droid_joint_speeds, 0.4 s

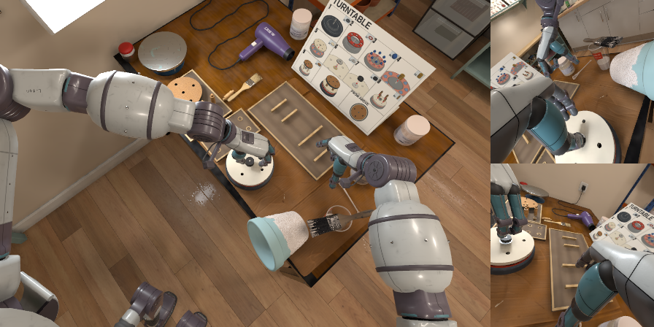R joints 131 52 -99 82 113 -52 -16, 865 -250 868, -12 13 -99, 74 68 0, 85, tips 21 -14 152, 21 130 153, 9 54 93. L joints 147 32 -116 104 96 -36 14, 751 -40 884, 0 0 -100, -55 83 0, 38, tips 21 -29 154, 34 -87 155, 9 -87 155. Torso joints 284. Base. Camera 481 -184 1695, 29 18 -94, 51 -86 -1

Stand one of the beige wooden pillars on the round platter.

[0.00, 0.00, 0.00, 0.00, 0.00, 0.00, 0.00, 0.29, 0.000, 0.000, 0.000, 0.000, 0.000, 0.000, 0.000, 0.000, 0.000, 0.01, 0.01, -0.01, 0.00, -0.03, 0.00, 0.06, 0.62, 0.000, 0.000, 0.000, 0.000, 0.000, 0.000, 0.000, 0.000, 0.000, 0.000, 0.000, 0.000, 0.000]
